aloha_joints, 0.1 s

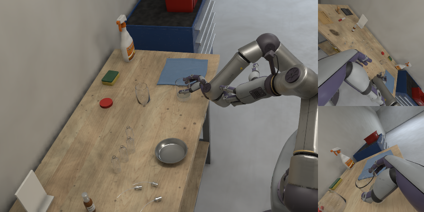R joints -28 46 99 69 -68 26, 639 -112 72, 91 17 -37, 18 -98 0, 68, tips 17 11 137, 26 93 138, 5 96 138, -15 91 134. L joints -81 -30 116 -51 83 160, 275 160 418, 53 -78 -33, -60 -62 50, 106, tips 17 12 136, 28 -115 137, 5 -116 138, -18 -116 134. Camera -11 1026 1133, 44 -61 -67, -86 -49 -12
[-1.417, -0.519, 2.032, -0.890, 1.444, 2.788, 1.00, 0.017, 0.012, 0.136, 0.028, -0.115, 0.137, 0.005, -0.116, 0.138, -0.018, -0.116, 0.134, -0.497, 0.795, 1.735, 1.212, -1.187, 0.450, 0.64, 0.017, 0.011, 0.137, 0.026, 0.093, 0.138, 0.005, 0.096, 0.138, -0.015, 0.091, 0.134]

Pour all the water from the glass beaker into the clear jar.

[-1.417, -0.519, 2.032, -0.890, 1.444, 2.788, 1.00, 0.017, 0.012, 0.136, 0.028, -0.115, 0.137, 0.006, -0.116, 0.138, -0.018, -0.116, 0.134, -0.497, 0.795, 1.735, 1.213, -1.187, 0.451, 0.47, 0.018, 0.030, 0.135, 0.025, 0.082, 0.137, 0.005, 0.090, 0.137, -0.015, 0.089, 0.134]
